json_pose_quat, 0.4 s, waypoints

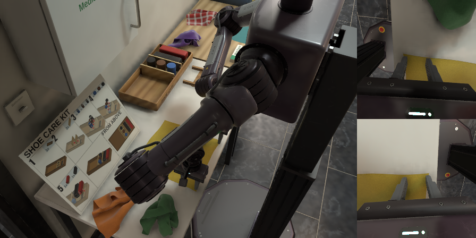R 219 -26 776, 1 0 -100, -100 -7 -1, 40. L 209 207 776, 0 0 -100, 100 7 0, 40. Base. Camera -33 747 1781, 32 -59 -74, -88 -48 0
{"right": {"position": [0.219, -0.026, 0.776], "rotation": [0.001, -0.733, 0.680, -0.003], "gripper": 0.040}, "left": {"position": [0.209, 0.207, 0.776], "rotation": [0.002, 0.681, 0.732, 0.000], "gripper": 0.040}, "base": [0.000, 0.000, 0.000]}

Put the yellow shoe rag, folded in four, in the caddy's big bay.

{"right": {"position": [0.219, -0.026, 0.771]}, "left": {"position": [0.209, 0.207, 0.775]}}
